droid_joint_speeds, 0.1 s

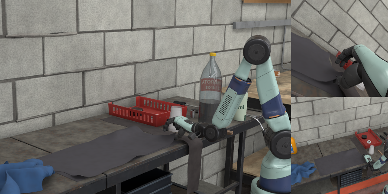R joints 6 19 -15 140 27 -64 -6, 439 -243 935, 53 -53 -66, 47 -47 75, 29, tips 15 25 124, 24 69 125, 6 69 125, -10 41 64, -22 39 58. Camera 687 1647 1524, -7 -97 -22, -100 7 2

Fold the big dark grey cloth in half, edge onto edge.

[0.01, 0.00, -0.01, -0.02, -0.01, 0.02, 0.00, 0.70, 0.000, 0.000, 0.000, 0.000, 0.000, 0.000, 0.000, 0.000, 0.000, 0.000, 0.000, 0.014, 0.000, 0.001, 0.012]
